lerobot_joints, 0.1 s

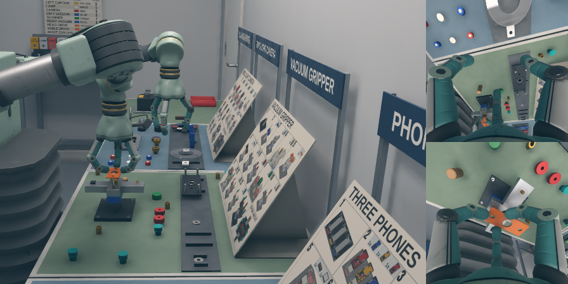R joints 112 3 -106 113 -98 82 -9, 355 55 102, 0 -1 -100, 0 -100 1, 32, tips 0 -24 132, 21 11 132, -22 12 132. L joints 94 55 -80 101 -132 129 17, 485 325 151, 0 0 -100, 96 29 0, 91, tips 0 54 147, 46 -27 147, -46 -27 147. Torso joints 331. Base. Camera 504 -1087 523, 8 96 -28, 100 -7 4
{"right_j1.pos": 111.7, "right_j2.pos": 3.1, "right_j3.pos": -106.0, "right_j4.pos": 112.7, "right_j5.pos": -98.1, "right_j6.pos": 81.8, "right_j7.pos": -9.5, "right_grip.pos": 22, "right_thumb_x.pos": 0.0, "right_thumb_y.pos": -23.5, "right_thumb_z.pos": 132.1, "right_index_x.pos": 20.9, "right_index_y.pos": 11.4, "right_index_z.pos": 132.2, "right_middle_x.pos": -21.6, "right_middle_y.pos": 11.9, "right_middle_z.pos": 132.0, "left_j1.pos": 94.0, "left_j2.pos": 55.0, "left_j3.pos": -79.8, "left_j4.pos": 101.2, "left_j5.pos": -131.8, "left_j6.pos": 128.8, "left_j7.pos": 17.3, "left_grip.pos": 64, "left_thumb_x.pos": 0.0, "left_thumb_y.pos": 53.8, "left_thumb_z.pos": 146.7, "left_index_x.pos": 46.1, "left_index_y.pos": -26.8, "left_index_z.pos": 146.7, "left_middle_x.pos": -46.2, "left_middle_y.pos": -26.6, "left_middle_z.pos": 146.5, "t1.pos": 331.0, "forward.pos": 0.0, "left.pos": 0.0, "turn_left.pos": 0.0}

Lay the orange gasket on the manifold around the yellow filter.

{"right_j1.pos": 111.4, "right_j2.pos": 3.7, "right_j3.pos": -105.8, "right_j4.pos": 113.3, "right_j5.pos": -98.5, "right_j6.pos": 81.2, "right_j7.pos": -8.9, "right_grip.pos": 12, "right_thumb_x.pos": 0.0, "right_thumb_y.pos": -21.6, "right_thumb_z.pos": 131.2, "right_index_x.pos": 16.0, "right_index_y.pos": 10.1, "right_index_z.pos": 130.2, "right_middle_x.pos": -16.8, "right_middle_y.pos": 10.3, "right_middle_z.pos": 130.1, "left_j1.pos": 94.0, "left_j2.pos": 55.0, "left_j3.pos": -79.8, "left_j4.pos": 101.2, "left_j5.pos": -131.8, "left_j6.pos": 128.8, "left_j7.pos": 17.3, "left_grip.pos": 64, "left_thumb_x.pos": 0.0, "left_thumb_y.pos": 53.6, "left_thumb_z.pos": 146.7, "left_index_x.pos": 46.4, "left_index_y.pos": -27.0, "left_index_z.pos": 146.8, "left_middle_x.pos": -46.6, "left_middle_y.pos": -26.7, "left_middle_z.pos": 146.5, "t1.pos": 331.0, "forward.pos": 0.0, "left.pos": 0.2, "turn_left.pos": 0.0}
